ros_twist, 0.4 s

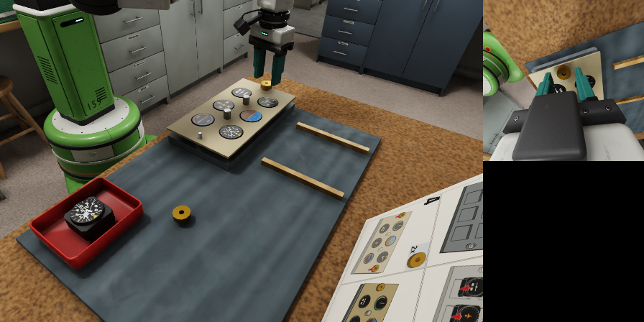R 749 -17 84, 0 -1 -100, 98 -22 0, 44. Camera 1037 -670 421, -35 66 -66, 87 50 4

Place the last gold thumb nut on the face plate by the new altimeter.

twist: {linear: {x: 0.007, y: -0.052, z: 0.033}, angular: {x: 0.00, y: 0.00, z: 0.00}}
gripper: {position: 0.044}
